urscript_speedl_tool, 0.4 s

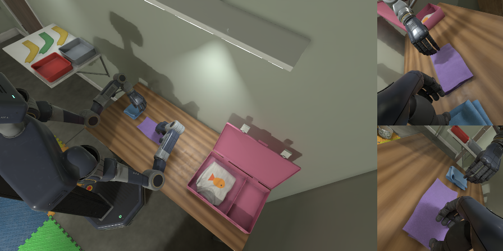R -114 1108 551, 0 100 1, -79 -1 62, 34, tips 15 22 124, 21 71 125, 4 71 125, -12 71 121, -28 73 109. L -290 1075 731, -1 100 1, -81 -1 59, 31, tips 15 -24 124, 21 -70 126, 4 -70 125, -12 -70 121, -28 -72 109. Base. Camera 1161, 5 87 49, 100 -6 0

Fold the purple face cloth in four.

speedl(in_tool([0.000, 0.000, 0.000, 0.00, 0.00, 0.00]), a=5) # right
rq_move(165) # right
set_thumb([0.000, 0.000, 0.000]) # right
set_index([0.000, 0.000, 0.000]) # right
set_middle([0.000, 0.000, 0.000]) # right
set_ring([0.000, 0.000, 0.000]) # right
set_little([0.000, 0.000, 0.000]) # right
speedl(in_tool([-0.001, 0.006, -0.002, 0.02, 0.00, 0.00]), a=5) # left
rq_move(162) # left
set_thumb([0.000, 0.010, 0.000]) # left
set_index([0.000, -0.010, 0.000]) # left
set_middle([0.001, -0.008, 0.000]) # left
set_ring([0.000, -0.012, 0.000]) # left
set_little([0.001, -0.012, 0.000]) # left
set_base([0.000, 0.000, 0.000])
